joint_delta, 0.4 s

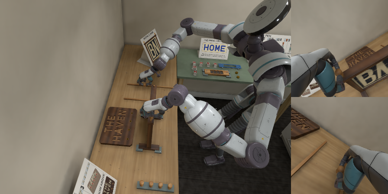R joints 94 55 -96 106 34 -60 80, 736 -267 802, 0 0 -100, 98 -18 0, 9, tips 24 36 133, 26 77 135, 9 54 86. L joints 78 56 -37 108 59 -82 27, 751 321 1100, 2 -1 -100, -98 18 -2, 10, tips 25 -36 133, 27 -77 135, 9 -56 79. Torso joints 473. Base. Camera 859 1012 1994, -7 -69 -72, -100 8 2

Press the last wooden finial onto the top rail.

R507501496501505499499491t501514495i502486494m500501494 L501500500501500499500490t502487495i502514493m500500500
